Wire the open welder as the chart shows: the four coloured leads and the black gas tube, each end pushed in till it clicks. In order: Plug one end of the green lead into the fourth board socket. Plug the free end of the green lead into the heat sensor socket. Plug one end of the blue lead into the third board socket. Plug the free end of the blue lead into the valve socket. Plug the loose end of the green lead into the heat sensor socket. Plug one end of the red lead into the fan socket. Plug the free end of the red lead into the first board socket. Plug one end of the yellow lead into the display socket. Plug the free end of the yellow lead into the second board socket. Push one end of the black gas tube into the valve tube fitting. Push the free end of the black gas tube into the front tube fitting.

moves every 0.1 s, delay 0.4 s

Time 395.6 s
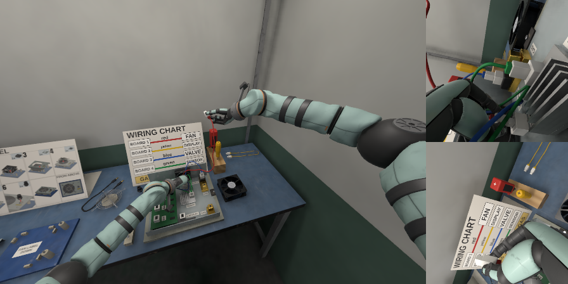C535 R496556379402500521510590542001t513528604i514546606m506538553e582534301 L463645370496580560422535448000t506469603i514453605m506462552e413613268

L498502498
L498503498
L498505498
L498505498
L498505498
hold
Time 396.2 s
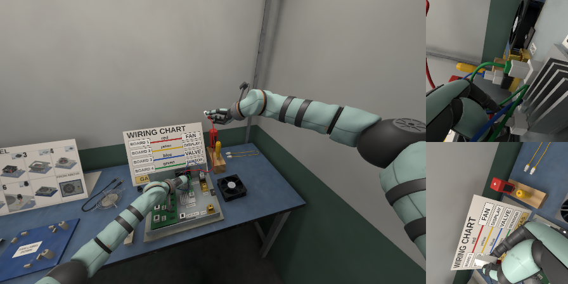C535 R496556379402500522510590542001t513528604i514546606m506538553e582535301 L463645370496580560422535448000t506468603i514452605m506462552e413613268

hold
L499503498
L499502498
L499502497
L500502497
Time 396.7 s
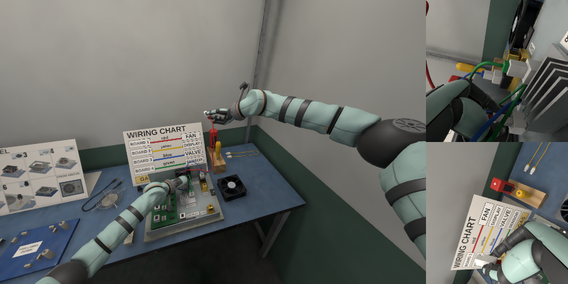C535 R496556379402500522510590542001t513528604i514546606m506538553e582535301 L463646371496580560422535448000t505467602i514452606m506462552e413613268

hold
hold
hold
L499501498
L499501500
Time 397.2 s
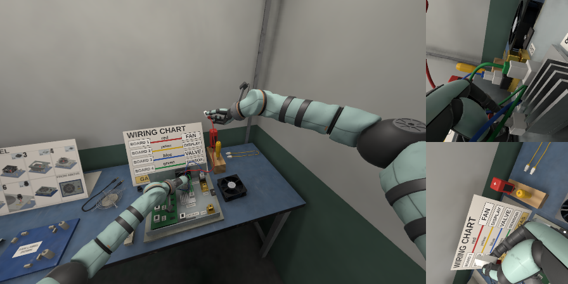C535 R496556379402500522510590542001t513528604i514546606m506538553e582535301 L463645370496580560422535448000t505467602i514452606m506462552e414614268

L499501501
L498500501
hold
L498500500
L498501500
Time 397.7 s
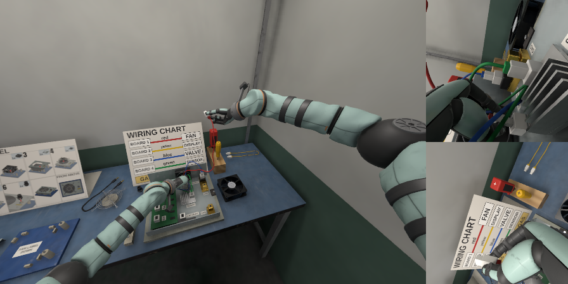C535 R496556379402500522510590542001t513528604i514546606m506538553e582535301 L463645371496580560422535448000t505467602i514452606m506462552e414613268

L499502500
L499502500
hold
Rt505525489
hold
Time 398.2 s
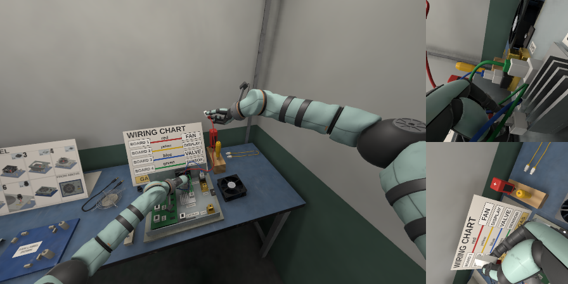C535 R496556379402500522510590542001t513528604i514546606m506538553e582535301 L463646371496580560422535448000t506467602i514452606m506462552e413613269

hold
hold
hold
L498503499
L498504499
